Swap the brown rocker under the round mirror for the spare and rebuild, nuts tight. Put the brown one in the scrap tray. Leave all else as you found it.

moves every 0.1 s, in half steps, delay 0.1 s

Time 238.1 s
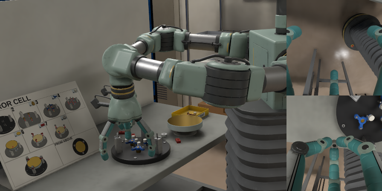C516 R474622597500599485592506538009t500487646i511506647m489506646e518559662 L480607510501599515498485599115t500566647i556468647m444468647e537556461

R503450488463500499500 L500480548538498499500t500495500i491506500m509505500
R503448488458500500500 L497480551540496497500t500493500i490506500m510506500
R503444488456500500500 L496482555542496498500t500492500i490506500m510506500
R505442489454500499500 L495482561544496498500t500492500i490505500m510506500
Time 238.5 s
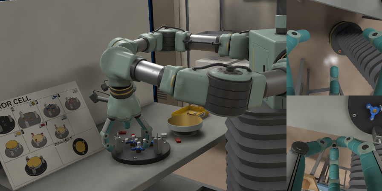C516 R474614594500593464592514536009t500487646i511506647m489506646e520562670 L479604519502593536496464593091t500559647i544475647m456475647e537561460

R503442488454500499500 L494480563546498499500t500492500i490506500m510506500
R504442487452500499500 L495478565549498498500t500491500i489506500m511506500
R505444485450500500500 L495478565549496498500t500491500i489506500m511506500
R506446485450500500500 L495478565549496498500t500489500i489506500m511506500
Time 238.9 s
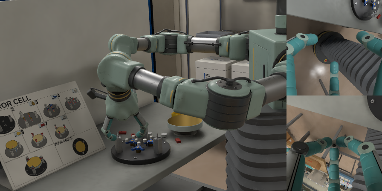C516 R475605591500581441592522531009t500487646i511506647m489506646e524567676 L478601530503581559494441581066t500548647i532481647m468481647e536568460

R506450485450500500500i495498497m505496497 L496478563551496498500t500488500i489506500m511506500
R504454487450500500500 L496480563551496498500t500488500i490506500m510506500
R504460487450500500500 L496480563551496496500t500487500i495503500m505503500
R502464486450500500500 L496480563549496498500t500487499i496503499m504503499
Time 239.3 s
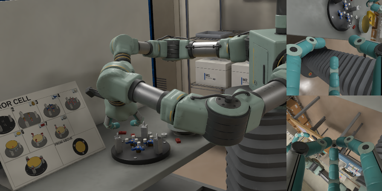C516 R475597588500561421592530524009t500487646i511506646m489505646e527576681 L477597541502561579492421561039t500533647i521488647m479488647e536578461

R504468487452500500500 L498480564549496498500t500495499i497502499m503502499
R504470487452502500500 L498480562547498497500t500491496i485508493m515508493
R506476487454502501500 L501482559547498497500t500497500i499500500m501500500
R506482487456500500500 L500482556544498498500
